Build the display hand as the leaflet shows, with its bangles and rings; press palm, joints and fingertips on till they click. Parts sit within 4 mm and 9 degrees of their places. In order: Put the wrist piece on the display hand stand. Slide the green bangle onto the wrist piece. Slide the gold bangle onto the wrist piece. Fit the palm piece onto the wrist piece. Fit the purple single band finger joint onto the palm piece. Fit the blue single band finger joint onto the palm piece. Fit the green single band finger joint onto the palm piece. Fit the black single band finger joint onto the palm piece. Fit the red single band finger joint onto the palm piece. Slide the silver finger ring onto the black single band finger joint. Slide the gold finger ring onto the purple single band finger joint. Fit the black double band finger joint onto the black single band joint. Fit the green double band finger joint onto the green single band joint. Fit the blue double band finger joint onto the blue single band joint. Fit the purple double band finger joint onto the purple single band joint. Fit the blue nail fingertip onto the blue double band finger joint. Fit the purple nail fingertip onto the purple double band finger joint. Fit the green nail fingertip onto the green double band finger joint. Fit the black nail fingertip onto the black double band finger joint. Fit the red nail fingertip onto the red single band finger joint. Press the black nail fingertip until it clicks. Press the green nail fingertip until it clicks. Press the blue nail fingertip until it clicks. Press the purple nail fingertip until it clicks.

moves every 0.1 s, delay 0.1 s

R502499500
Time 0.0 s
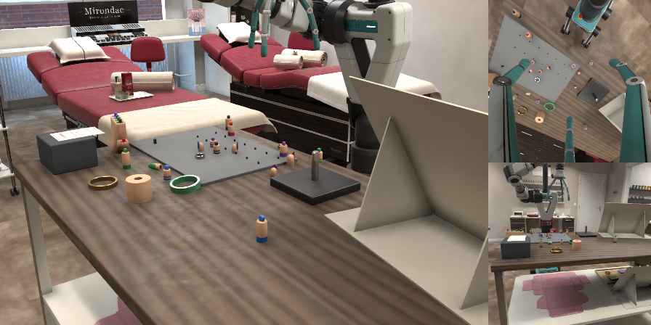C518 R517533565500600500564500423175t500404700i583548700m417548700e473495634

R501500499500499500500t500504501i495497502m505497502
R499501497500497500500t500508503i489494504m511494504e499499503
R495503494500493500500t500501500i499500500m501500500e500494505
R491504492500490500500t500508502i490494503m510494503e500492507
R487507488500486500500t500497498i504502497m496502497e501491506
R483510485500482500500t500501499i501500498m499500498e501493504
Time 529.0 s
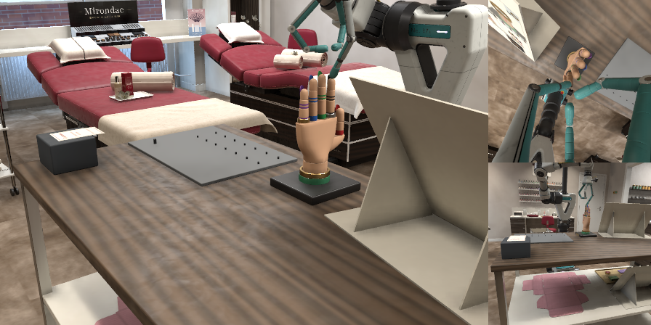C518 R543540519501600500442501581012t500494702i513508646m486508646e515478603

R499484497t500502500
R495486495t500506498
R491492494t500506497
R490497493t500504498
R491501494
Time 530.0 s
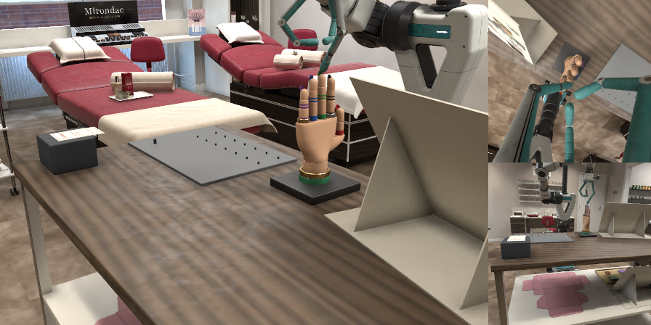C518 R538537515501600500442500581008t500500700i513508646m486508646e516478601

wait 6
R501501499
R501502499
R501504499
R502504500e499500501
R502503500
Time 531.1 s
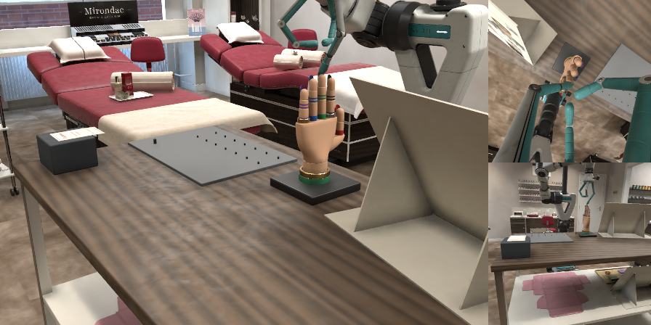C518 R538538515501600500442501581008t500501699i513508646m486508646e516479601

R502504501
R501505500
R501506500t500498501
R501506500t500496502
R501507501
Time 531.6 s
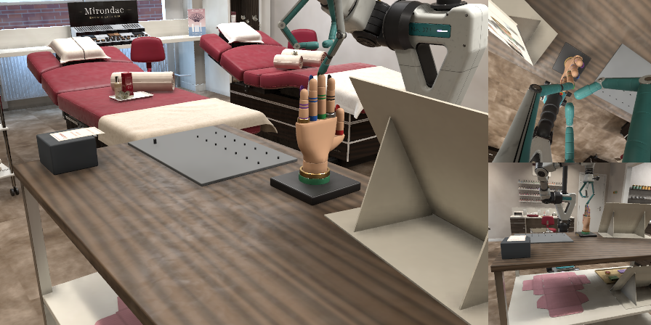C518 R538539515501600499442501581010t500503698i513508646m486508646e516478601

R501508501t500494503
R500509501
Rt500493504
Rt500492504
Rt500490505
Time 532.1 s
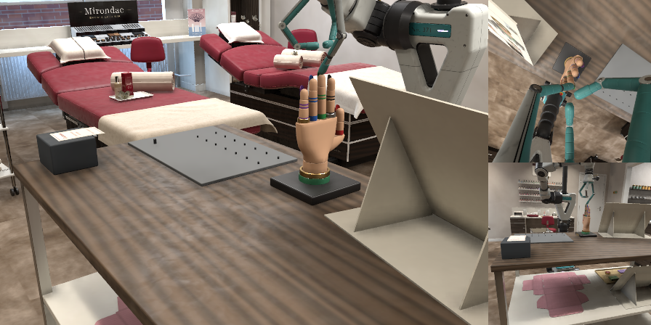C518 R538539515501600499442501581011t500504697i513508646m486508646e516478601

Rt500489505
hold
Rt500488505
Rt500488506
Rt500487506
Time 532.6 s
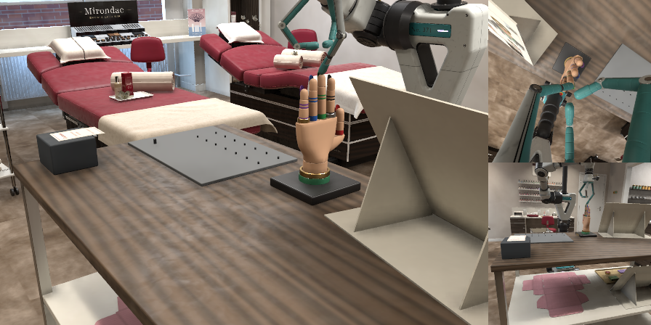C518 R538539515501600499442501581010t500503698i513508646m486508646e516478601

hold
hold
R501508500t500488505
R501505500
R501501500
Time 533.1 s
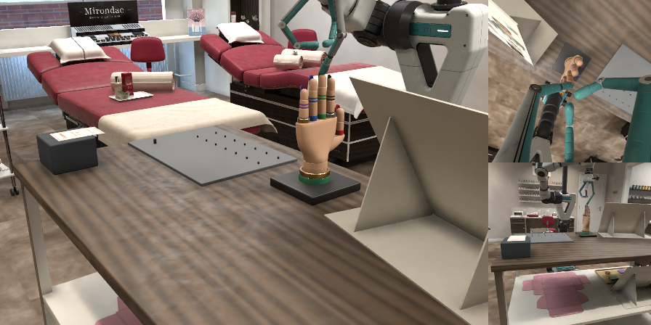C518 R538538515501600499442501581008t500500700i513508646m486508646e516478601

R500497499
R498494496t500492503
R496492494t500494502
R493494493t500503499
R491498493t500509496
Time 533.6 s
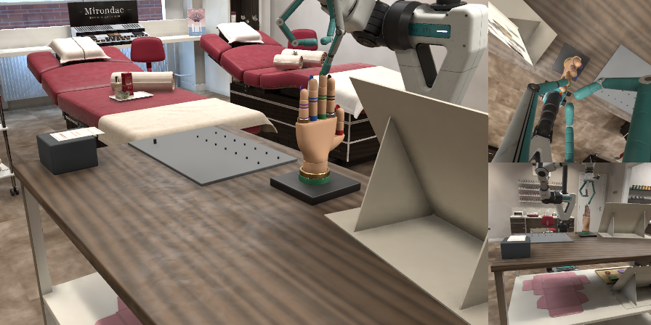C518 R537536514501600500442501581015t500489704i513508646m486508646e517478600

R492503495t500509496
R494506496t500506497
R498506498
R500505499
R501503499
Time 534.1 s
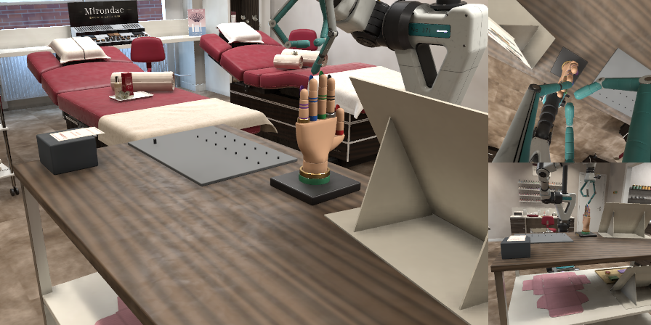C518 R533538512501600500442501581008t500500700i513508646m486508646e517479599

hold
hold
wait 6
R503499498
R506499496
R510499493
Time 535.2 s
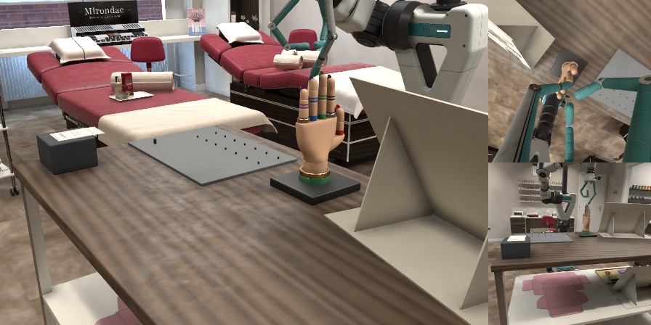C518 R533539511501600500442501581008t500500699i513508646m486508646e517479598

R513499492
R515501494
R516503499
R515505503
R513505505
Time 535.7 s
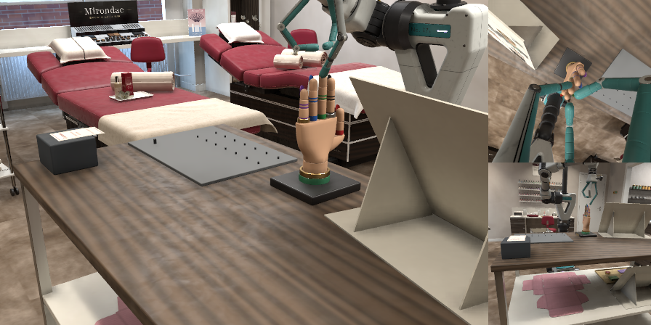C518 R539540510501600500441500581008t500500699i513508646m486508646e518479596

R509505505
R506504505
R503502503
hold
hold
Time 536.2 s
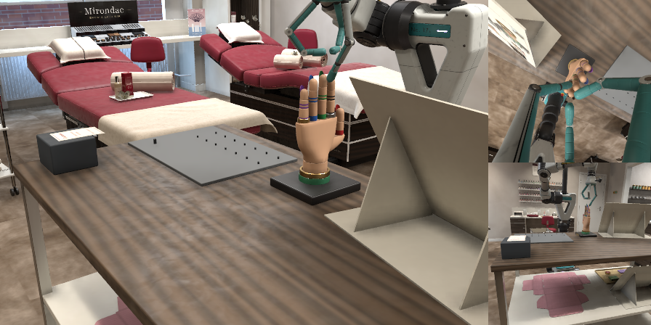C518 R541542512501600500442501581008t500500699i513508646m486508646e517480597

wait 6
R501500500
R500500501
hold
R500499502
hold
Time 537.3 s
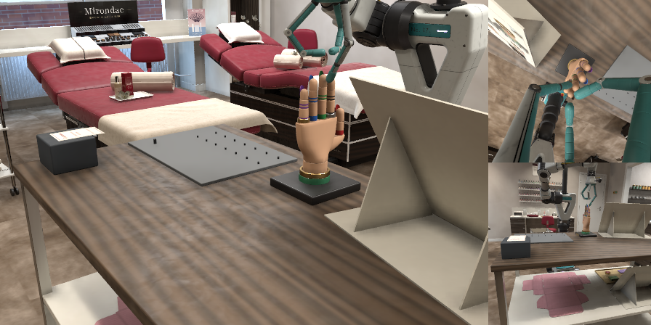C518 R541542512501600500442501581008t500500699i513508646m486508646e517480598

R500499501
hold
hold
R502499500
hold
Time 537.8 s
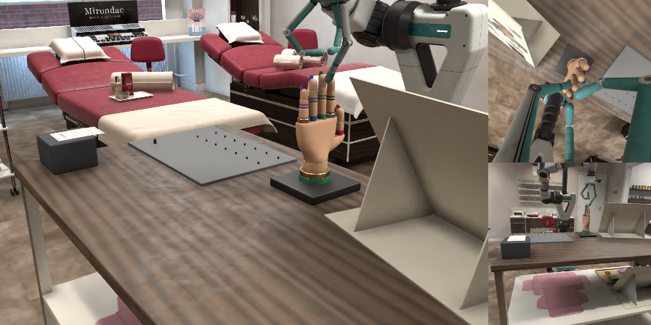C518 R541542512501600500442501581008t500500699i513508646m486508646e517480598

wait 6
R502497499
R502494499
R502490500
R500488501e503494502
R498489504
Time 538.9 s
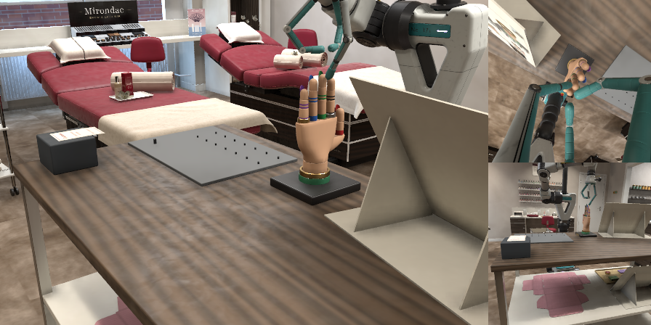C518 R541539512501600500442501581008t500500699i513508646m486508646e517479598

R497492506
R497496506
R498499505
R499500503
hold
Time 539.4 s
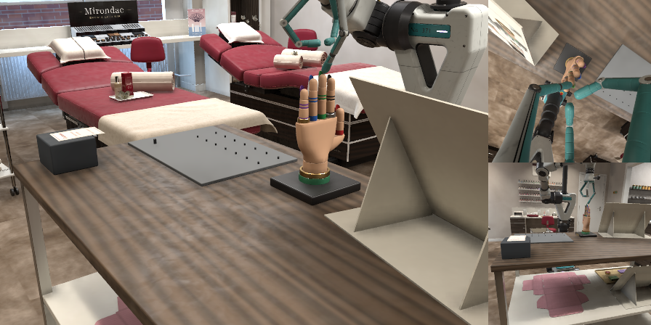C518 R539538514501600500442501581008t500500699i513508646m486508646e517478600

hold
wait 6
R501500501
R500501501
R500501501
R501502501
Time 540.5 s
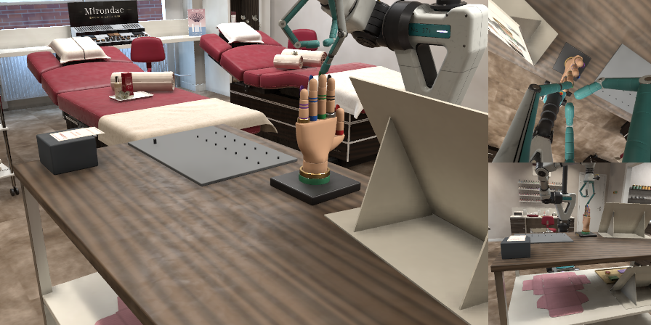C518 R538538515501600500442501581008t500500699i513508646m486508646e517478601

hold
R502501501
R501502501t500499501
hold
Rt500498501
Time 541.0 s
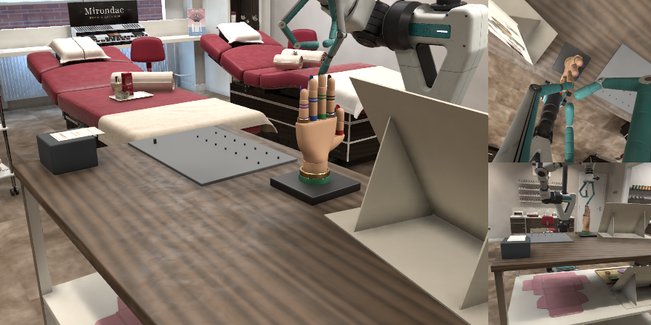C518 R538539515501600500442501581010t500502699i513508646m486508646e516478601

R501503500t500497502
R501504500t500496502
R500505500
Rt500495502
R500506500t500494502
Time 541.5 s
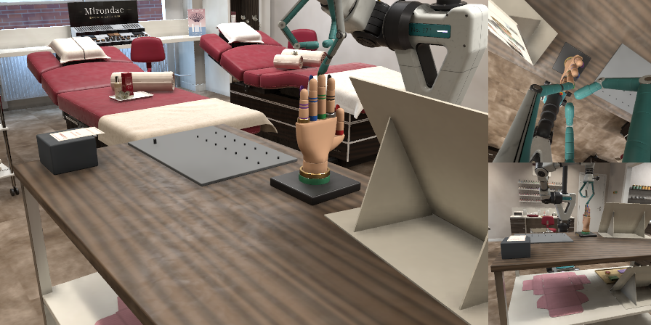C518 R538539515501600500442501581010t500503699i513508646m486508646e516478601

hold
Rt500493503
hold
Rt500492504
hold
Rt500492504
Rt500492504
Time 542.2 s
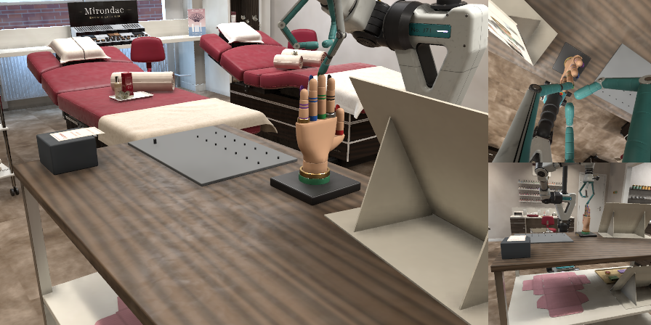C518 R538539515501600499442501581009t500501699i513508646m486508646e516478601

hold
hold
Rt500492503
hold
R501506500
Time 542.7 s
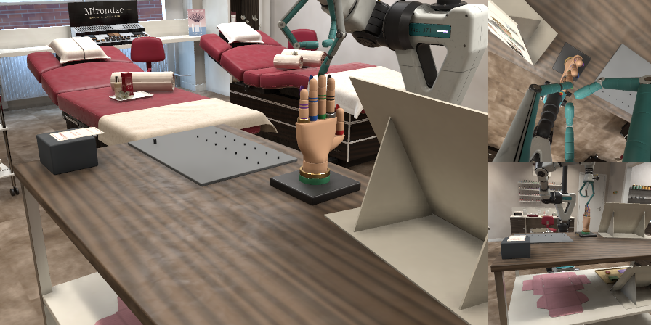C518 R538539515501600499442501581008t500500700i513508646m486508646e516478601

R500505500
R500504499
R501502499
R501502499t500494503
R501501499
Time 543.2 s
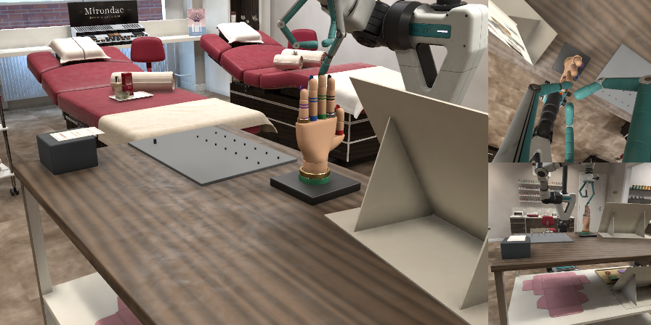C518 R538538515501600500442501581009t500498700i513508646m486508646e516478601

hold
Rt500496502
Rt500497501
Rt500498501
hold
Rt500499500
